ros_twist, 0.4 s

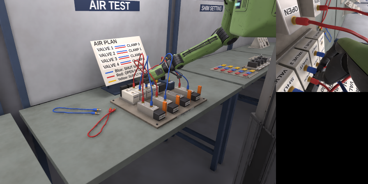R 397 -476 968, 55 -60 -58, 68 72 -10, 0, tips 17 38 124, 20 55 124, 5 33 91, -10 40 109. Base. Camera 387 609 1361, 5 -92 -39, -100 -6 0

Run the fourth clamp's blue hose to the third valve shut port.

twist: {linear: {x: 0.000, y: -0.007, z: 0.020}, angular: {x: 0.00, y: 0.01, z: 0.00}}
gripper: {position: 0.000}
thumb: {thumb_x: 0.000, thumb_y: 0.000, thumb_z: 0.000}
index: {index_x: 0.000, index_y: 0.000, index_z: 0.000}
middle: {middle_x: 0.000, middle_y: 0.000, middle_z: 0.000}
ring: {ring_x: 0.000, ring_y: 0.000, ring_z: 0.000}
cmd_vel: {linear: {x: 0.000, y: 0.000}, angular: {z: 0.000}}
